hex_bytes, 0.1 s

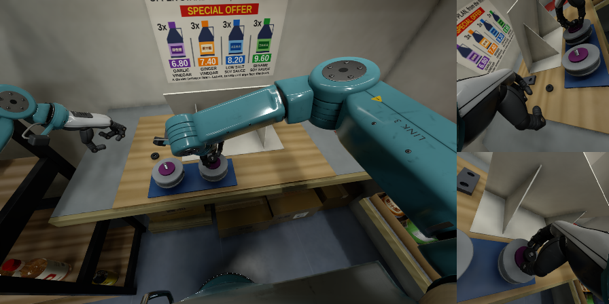R -53 419 339, 0 100 0, 42 0 91, 38, tips 15 20 124, 23 73 125, 6 73 125. L -370 383 365, 0 100 0, -65 0 -76, 18, tips 17 -23 107, 17 -70 108, 6 -43 74. Base. Camera 526, 0 75 66, 100 0 0

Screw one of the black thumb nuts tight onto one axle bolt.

8018008047FB7FE57F9B5800800800800800800800800800800800800800800800CED800800800800800800800800800800800800
